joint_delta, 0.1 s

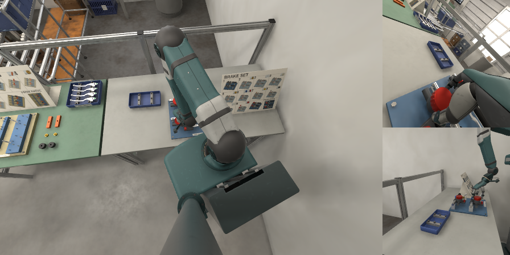R joints -6 64 139 -59 0, 388 50 124, 0 0 -100, 99 11 0, 39, tips 15 10 125, 17 84 126, 6 43 74. Torso joints 925. Base. Head -25 68. Camera -9 149 1002, 34 -16 -93, -42 -91 0

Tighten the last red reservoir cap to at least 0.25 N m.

R487500499501503507t500495500i498505500m500500500 B500500500
